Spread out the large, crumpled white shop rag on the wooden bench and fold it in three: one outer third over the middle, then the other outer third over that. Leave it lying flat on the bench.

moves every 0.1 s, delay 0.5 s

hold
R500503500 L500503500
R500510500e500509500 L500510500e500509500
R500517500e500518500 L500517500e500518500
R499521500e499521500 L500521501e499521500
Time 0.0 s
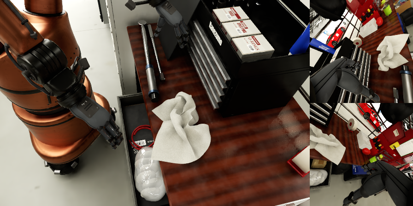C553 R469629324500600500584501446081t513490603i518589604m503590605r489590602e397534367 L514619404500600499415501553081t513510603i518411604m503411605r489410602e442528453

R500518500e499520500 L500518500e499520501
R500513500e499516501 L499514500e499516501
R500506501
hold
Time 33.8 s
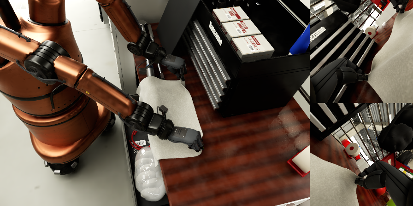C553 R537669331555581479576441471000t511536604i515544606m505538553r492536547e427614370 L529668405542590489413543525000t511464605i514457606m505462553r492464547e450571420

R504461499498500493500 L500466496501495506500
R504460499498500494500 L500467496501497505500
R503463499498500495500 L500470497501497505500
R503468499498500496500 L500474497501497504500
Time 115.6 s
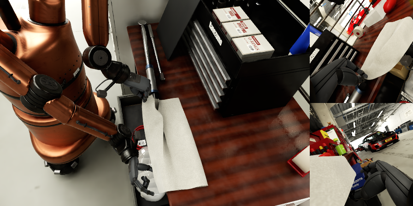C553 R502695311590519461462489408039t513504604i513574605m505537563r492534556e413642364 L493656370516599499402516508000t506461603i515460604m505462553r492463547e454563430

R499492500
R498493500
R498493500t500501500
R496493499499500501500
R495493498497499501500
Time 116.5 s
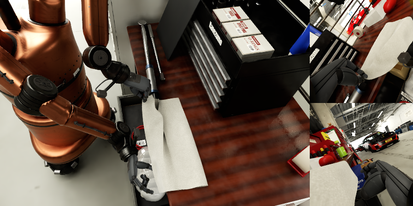C553 R501689311590519461462489408039t513504604i513574605m505537563r492534556e412636357 L493656370516599499402516508000t506461603i515460604m505462553r492463547e454563430

R496490500489497505500t500506500i500494500m500500499r500500499
R497490500489497505500t500501500i500498500m500499500r500499500
R497492501491497504500t500505500i500494500m500500499r500500499
R498494500493498503500t500499500i500502500m500500501r500500501
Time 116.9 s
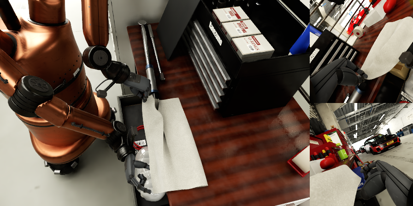C553 R499686310590520461464482408038t513505604i513573605m505537563r492534556e411632353 L493656370516599499402516508000t506461603i515460604m505462553r492463547e454563430

R499496500m500500501
Rm500500501
hold
Rm500500499
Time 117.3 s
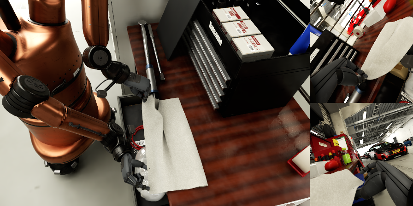C553 R497682310590521462471465411033t513508604i513569605m505536562r492533555e411629351 L493656370516599499402516508000t506461603i515460604m505462553r492463547e454563430

R500499500499500501500t500502500i500498500
R499496501493498503500t500506500i500494500m500500499r500500499
R499492503488496505500t500505500i500496500
R499491503486496506500t500504500i500496500
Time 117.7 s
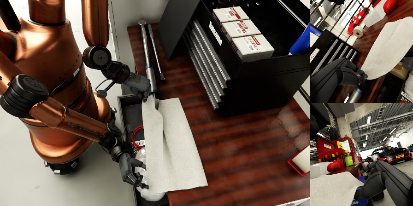C553 R497681310590521462473460413034t513507604i513571605m505537563r492534556e411628350 L493656370516599499402516508000t506461603i515460604m505462553r492463547e454563430

R499490503485496506500t500503500i500497500
R500491503485495506500t500503500i500496500
R500492503485495506500t500503500i500496500
R500493503485496506500
R499493503485496506500t500507499i501494499m500500499r500500499
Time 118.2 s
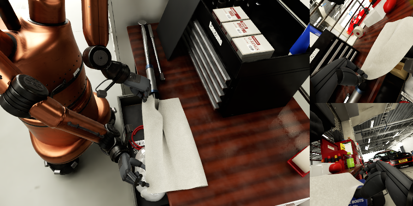C553 R496678311590522463479446419027t513512604i513566605m505537562r492534555e411627350 L493656370516599499402516508000t506461603i515460604m505462553r492463547e454563430

R499493503485496506500t500504500i500497500m500500501r500500501
R500493503485496506500i500497500m500500501r500500501
R500495503488496505500t500502501
R500496502492497503500t500503500i500498500r500500499
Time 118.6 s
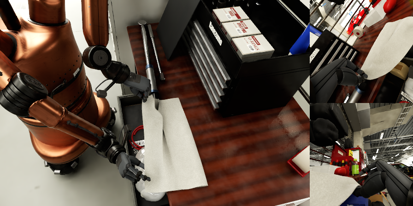C553 R496675312591522464490429430022t513515604i513562605m505537562r492534555e412625350 L493656370516599499402516508000t506461603i515460604m505462553r492463547e454563430

Rt499500500i500501500r500500499
Rt499500500i500500501r500501500
R499500500499500500500r500500501
hold
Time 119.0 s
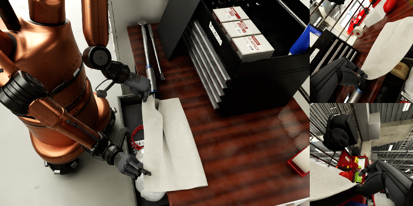C553 R496673314591523465501415447016t513519604i513558605m505536562r492534556e412623350 L493656370516599499402516508000t506461603i515460604m505462553r492463547e454563430

hold
hold
R498499500498499501500t500502500i499499500
R497499500495498502500i500497499
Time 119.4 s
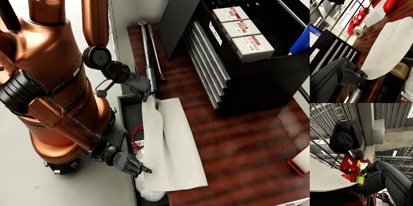C553 R496672314591522466503412452015t512520605i513558606m505536562r492534555e412622350 L493656370516599499402516508000t506461603i515460604m505462553r492463547e454563430

R496500500493497503500t501506499i501492498m500500499r500500499
R496500500493497502500t500501500i500497500m499500500
R497499500495498502500t500504499i500496499m500500499
R498500500496499502500t500499500i499502500m500500501
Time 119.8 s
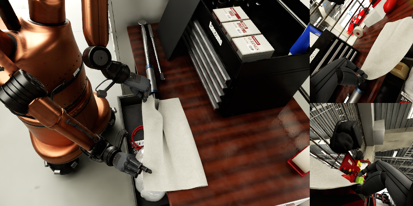C553 R496672314591523466504412454014t512521605i513558606m505536562r492534556e412622349 L493656370516599499402516508000t506461603i515460604m505462553r492463547e454563430

Rt500500501
Rt500499501
hold
hold
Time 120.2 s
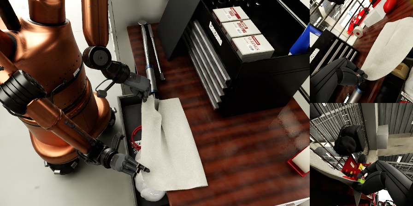C553 R494672314592523467509408462008t513524604i513553605m505536562r492534555e412622349 L493656370516599499402516508000t506461603i515460604m505462553r492463547e454563430

hold
hold
R497500499
R495500499
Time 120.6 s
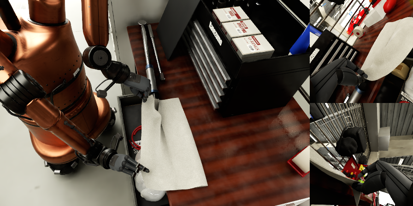C553 R494672314592523467510407464009t513524605i513554605m505537563r492534555e412622349 L493656370516599499402516508000t506461603i515460604m505462553r492463547e454563430

R495500499
R496500499
R497500499
hold
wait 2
